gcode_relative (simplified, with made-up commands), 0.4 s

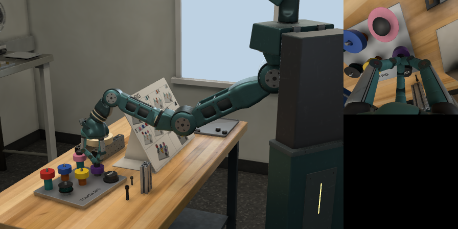R 427 508 79, 1 1 -100, -28 -96 -1, 0, tips 0 -8 150, 6 4 150, -6 4 150. Base. Camera -1172 963 780, 86 -41 -31, -43 -90 -1

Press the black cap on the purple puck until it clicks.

G91 G1 X-2.6 Y-1.3 Z24.8 A0.6 B-0.3 C0.0 S7.2
M100 (thumb) 0.0 -9.3 2.1
M100 (index) 9.0 5.0 1.9
M100 (middle) -9.1 4.0 1.9
